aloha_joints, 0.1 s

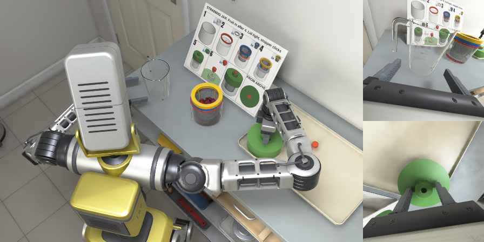R joints -50 99 45 107 94 -83 -64, 376 -414 73, 0 0 -100, -100 3 0, 60. L joints 16 42 -23 108 86 -36 139, 501 122 66, 57 -78 -26, -80 -59 1, 110. Torso joints 423. Base. Camera -415 -371 1229, 55 20 -81, 24 -97 -7
[0.274, 0.726, -0.410, 1.888, 1.498, -0.633, 2.432, 1.00, -0.880, 1.736, 0.791, 1.876, 1.644, -1.452, -1.119, 0.54, 0.423, 0.000, 0.000, 0.000]

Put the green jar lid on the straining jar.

[0.246, 0.754, -0.384, 1.910, 1.530, -0.635, 2.416, 1.00, -0.889, 1.737, 0.783, 1.875, 1.638, -1.434, -1.119, 0.54, 0.423, 0.000, 0.000, 0.000]
